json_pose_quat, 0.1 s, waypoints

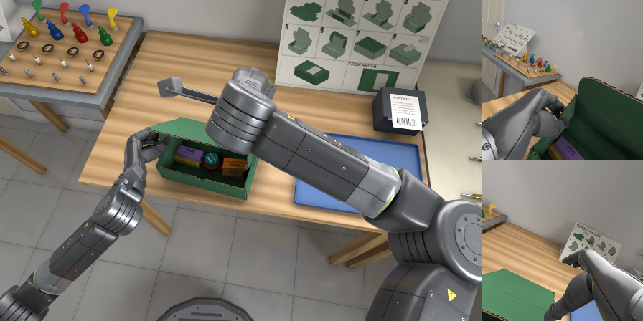R 571 -120 1068, 22 16 -96, 95 -26 17, 96, tips 15 -12 123, 21 102 126, 4 106 125, -13 107 122, -28 103 103. L 583 58 915, 67 -58 -46, -71 -69 -17, 2, tips 15 -46 123, 21 -66 125, 4 -61 125, -12 -57 121, -27 -61 109. Base. Camera 213 -151 1528, 46 3 -89, 4 -100 -1
{"right": {"position": [0.571, -0.120, 1.068], "rotation": [0.005, 0.783, 0.606, 0.137], "gripper": 0.096, "thumb": [0.015, -0.012, 0.123], "index": [0.021, 0.102, 0.126], "middle": [0.004, 0.106, 0.125], "ring": [-0.013, 0.107, 0.122], "little": [-0.028, 0.103, 0.103]}, "left": {"position": [0.583, 0.058, 0.915], "rotation": [0.132, 0.769, -0.374, 0.501], "gripper": 0.002, "thumb": [0.015, -0.046, 0.123], "index": [0.021, -0.066, 0.125], "middle": [0.004, -0.061, 0.125], "ring": [-0.012, -0.057, 0.121], "little": [-0.027, -0.061, 0.109]}, "base": [0.000, 0.000, 0.000]}

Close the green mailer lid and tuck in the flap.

{"right": {"position": [0.582, -0.074, 1.065], "rotation": [0.052, 0.778, 0.619, 0.095], "index": [0.021, 0.106, 0.124], "ring": [-0.013, 0.106, 0.121], "little": [-0.028, 0.104, 0.103]}, "left": {"position": [0.582, 0.057, 0.912], "rotation": [0.135, 0.770, -0.376, 0.498], "gripper": 0.000, "thumb": [0.015, -0.053, 0.120], "index": [0.020, -0.056, 0.122], "middle": [0.005, -0.057, 0.123], "little": [-0.028, -0.062, 0.109]}}
